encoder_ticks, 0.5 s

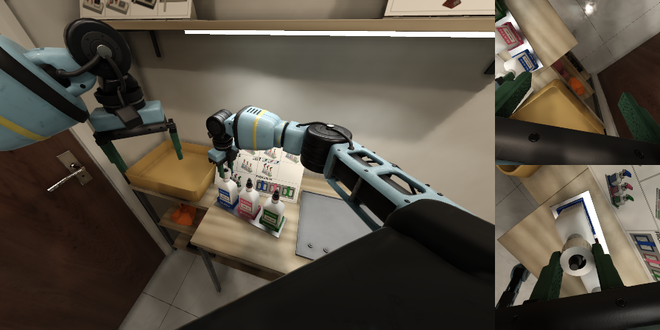R joints 96 17 -88 59 86 -88 -167, 588 -134 196, 0 0 -100, 49 -87 0, 37. L joints 108 16 -72 84 -84 111 -110, 466 61 405, 0 0 -100, 0 100 0, 110. Torso joints 505. Base. Camera 108 -32 639, 71 -28 -64, -37 -93 0
3136,2238,1041,2721,3025,1052,149,37,3282,2235,1230,3001,1087,3308,792,110,505,0,0,2048

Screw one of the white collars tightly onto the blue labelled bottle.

3121,2235,1037,2717,3015,1066,149,27,3283,2236,1231,3005,1088,3309,795,110,504,0,0,2048
